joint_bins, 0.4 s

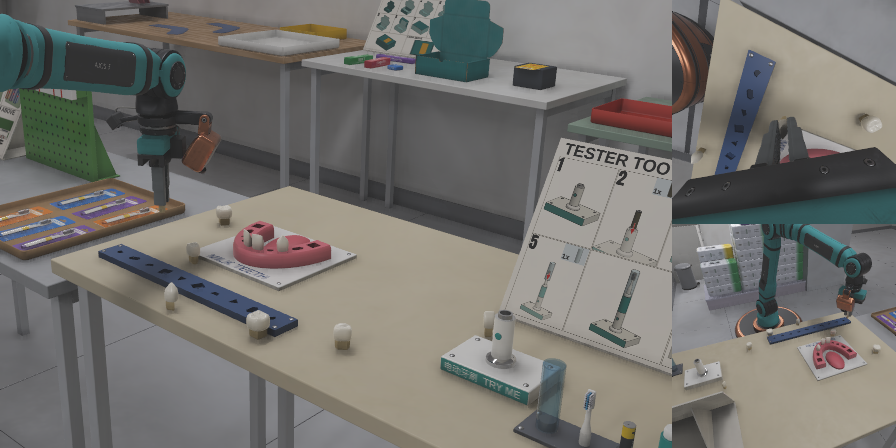R joints -35 11 91 0 77 73, 642 409 909, 0 0 -100, 61 79 0, 11. Camera 93 -993 1404, 52 78 -34, 84 -54 2

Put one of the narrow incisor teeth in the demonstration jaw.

146 131 124 128 129 108 20
